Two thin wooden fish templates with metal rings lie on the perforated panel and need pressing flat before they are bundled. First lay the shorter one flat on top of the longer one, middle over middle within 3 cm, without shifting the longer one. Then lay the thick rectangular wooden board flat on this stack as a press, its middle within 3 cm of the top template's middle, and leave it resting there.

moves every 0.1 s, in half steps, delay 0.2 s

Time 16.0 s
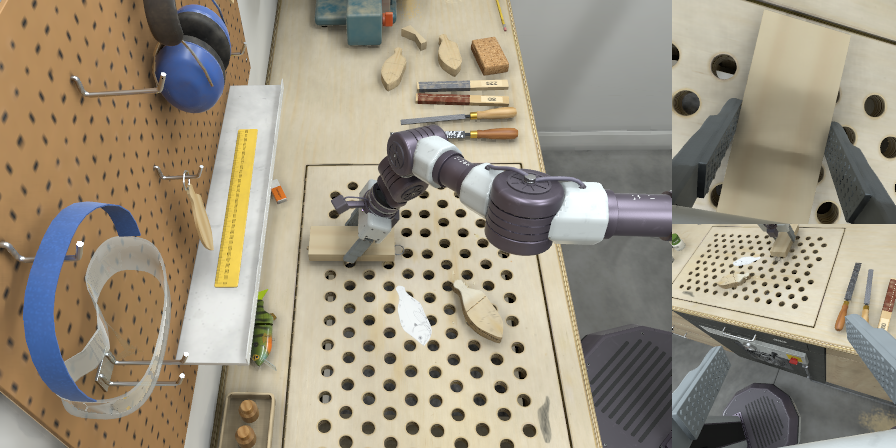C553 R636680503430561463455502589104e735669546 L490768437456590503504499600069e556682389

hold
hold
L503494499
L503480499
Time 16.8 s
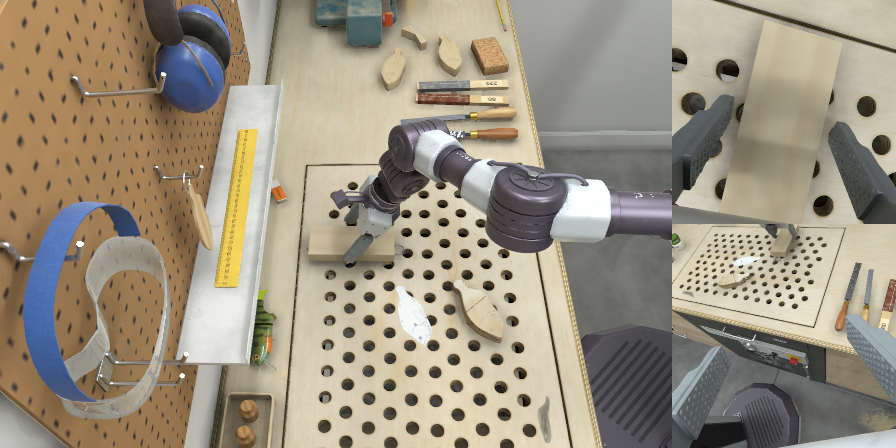C553 R636680503430561463454502589104e735669546 L491763437455589502504500600086e556680389

L545420496498498499500
L554430497
L555442498e509464489
L554454497e511460490
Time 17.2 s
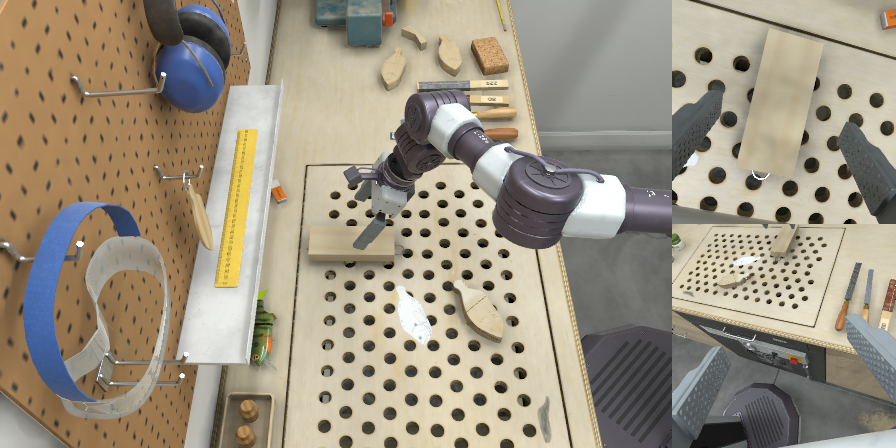C553 R636680502430561463454502589104e735669546 L498747437455589502504500600104e558672385

L547464496e511462494
L529478497
hold
hold
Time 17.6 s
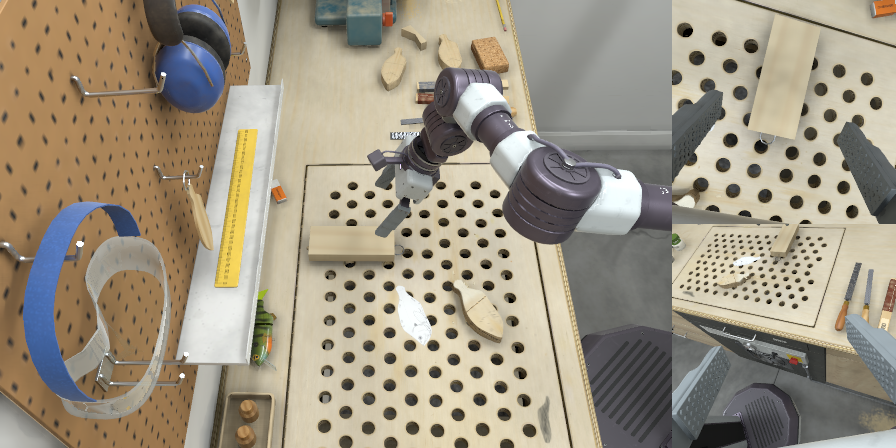C553 R636680503430561463454502589104e735669546 L508738437455589502504500600104e560664381

hold
hold
hold
hold
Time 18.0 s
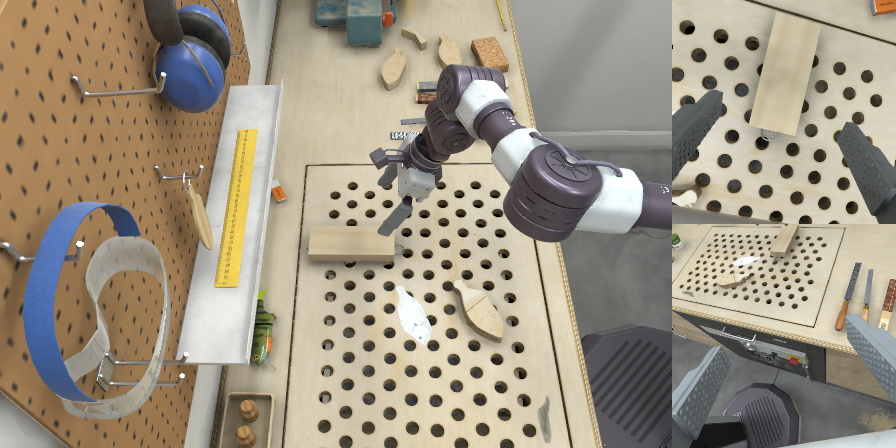C553 R636680503430561463454502589104e735669546 L508738437455590501504500600104e560663381

hold
hold
hold
hold
hold
